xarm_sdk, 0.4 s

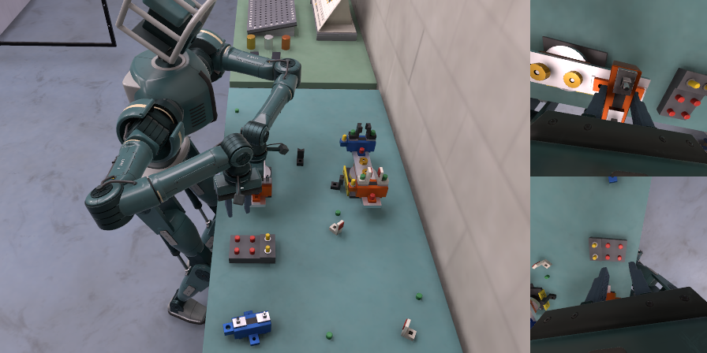R 339 -341 223, -1 0 -100, -85 -53 1, 36. L 329 -128 102, 1 1 -100, 26 -97 -1, 40. Base. Camera 581 -1073 1110, -16 69 -70, 97 24 2
right.set_servo_cartesian([338.6, -340.8, 223.4, 179.5, 0.5, -58.0])
right.set_gripper_position(276)
left.set_servo_cartesian([329.1, -128.0, 102.0, -179.3, -0.5, 14.8])
left.set_gripper_position(307)
base.move(0.0, 0.0, 0.0)

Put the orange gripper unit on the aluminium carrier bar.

right.set_servo_cartesian([338.4, -340.7, 223.5, 179.5, 0.5, -58.0])
left.set_servo_cartesian([329.1, -127.9, 99.0, -179.6, -0.5, 14.7])
left.set_gripper_position(230)
base.move(0.0, -0.1, 0.0)
